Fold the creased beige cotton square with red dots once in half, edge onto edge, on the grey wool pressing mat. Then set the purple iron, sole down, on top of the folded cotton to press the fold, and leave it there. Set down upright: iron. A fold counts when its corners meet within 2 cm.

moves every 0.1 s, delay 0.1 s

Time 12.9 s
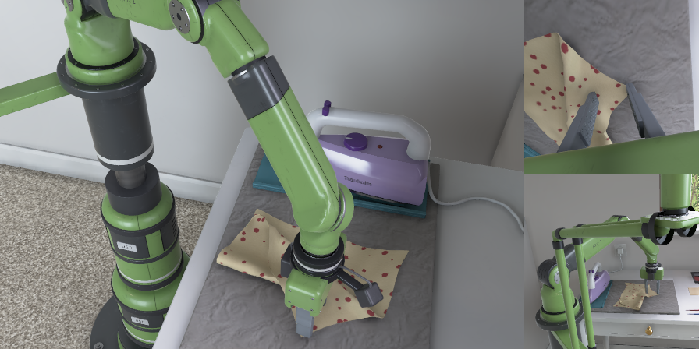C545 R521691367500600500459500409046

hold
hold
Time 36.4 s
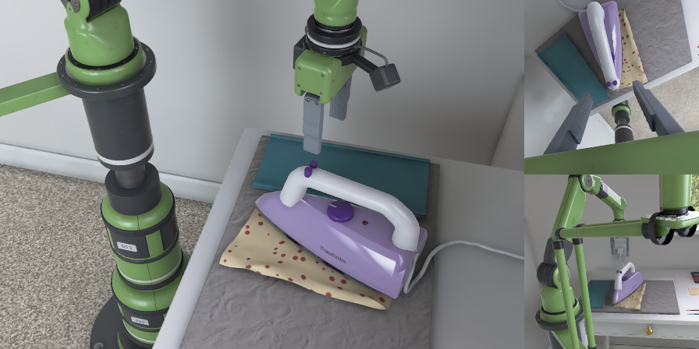C545 R525634405501600501449502414068

hold
hold
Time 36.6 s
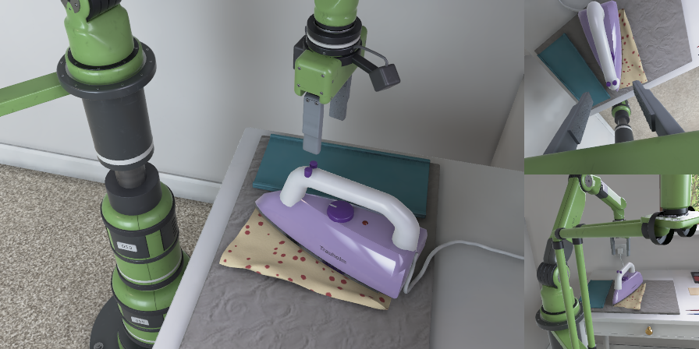C545 R525634405501600502449502414068

hold
hold
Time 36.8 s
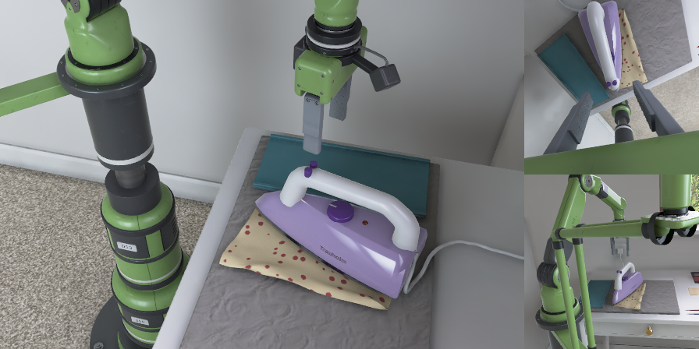C545 R525634405501600502449502414068

hold
hold
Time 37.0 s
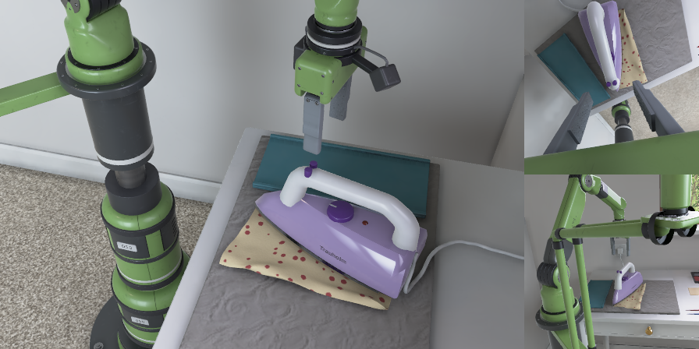C545 R525634405501600502449502414068

hold
hold
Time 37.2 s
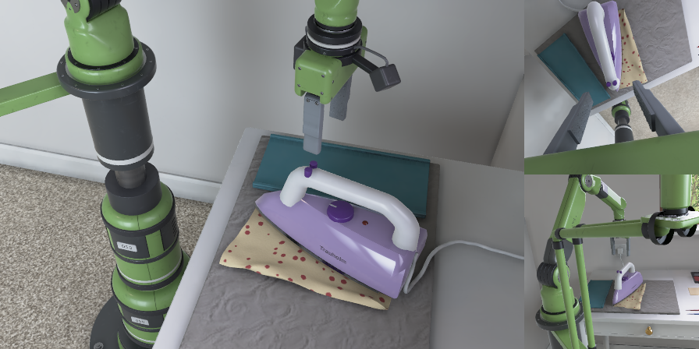C545 R525634405501600502449502414068

done
